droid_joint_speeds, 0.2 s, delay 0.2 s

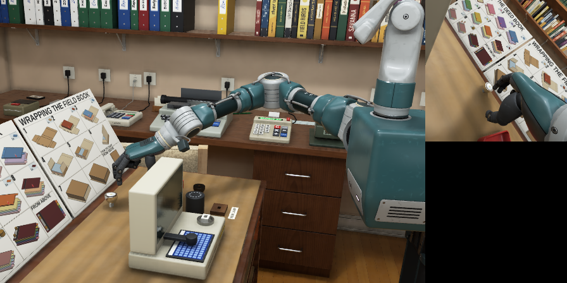R joints 99 55 -108 99 54 -38 44, 656 -190 83, 27 -2 -96, 91 34 24, 52, tips 15 13 124, 24 81 126, 6 80 125, -10 41 66, -21 39 60. Torso joints 646. Camera 355 914 579, 7 -95 -31, -100 -9 3

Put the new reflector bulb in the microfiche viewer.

[-0.06, -0.48, 0.09, -0.78, 0.74, -0.35, -0.35, 0.45, 0.000, 0.000, 0.000, 0.000, 0.000, 0.000, 0.000, 0.000, 0.000, 0.000, 0.000, 0.000, 0.000, 0.000, 0.000, 0.000]
